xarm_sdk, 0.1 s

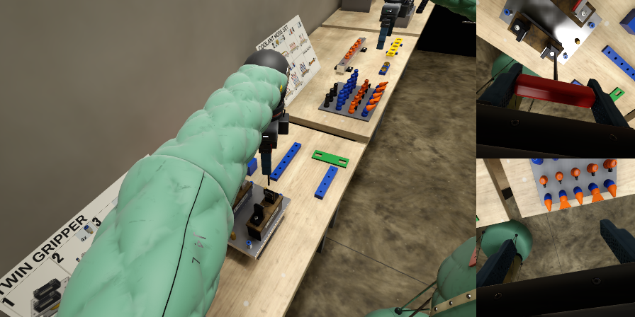R 512 -671 318, 0 0 -100, 0 -100 0, 110. L 610 5 288, 1 0 -100, 40 -91 0, 83. Base. Camera 376 408 738, 45 -56 -70, -83 -54 -11
right.set_servo_cartesian([512.4, -671.1, 317.9, -179.9, 0.1, 0.0])
right.set_gripper_position(850)
left.set_servo_cartesian([609.8, 5.1, 287.6, 179.9, -0.4, 23.9])
left.set_gripper_position(642)
base.move(0.0, 0.0, 0.0)

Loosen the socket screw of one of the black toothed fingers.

right.set_servo_cartesian([512.3, -671.0, 318.1, -179.9, 0.1, 0.0])
left.set_servo_cartesian([599.4, 5.5, 286.2, 179.8, -0.1, 5.8])
left.set_gripper_position(465)
base.move(-0.1, 0.1, 0.0)
